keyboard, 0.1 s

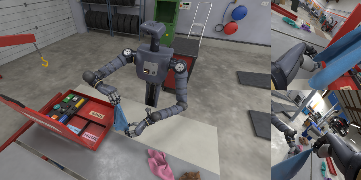R -109 568 518, 36 87 -32, 80 -47 -37, 0, tips 14 45 122, 21 57 126, 4 54 124, -13 50 122, -28 53 109. L -56 805 479, -90 37 21, 22 0 97, 24, tips 15 -28 124, 21 -67 125, 4 -69 125, -13 -68 122, -28 -70 109. Base. Camera 982, 1 67 74, 100 -1 0

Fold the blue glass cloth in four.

L> x1 thumb 0 -3 -1 index 0 2 -1
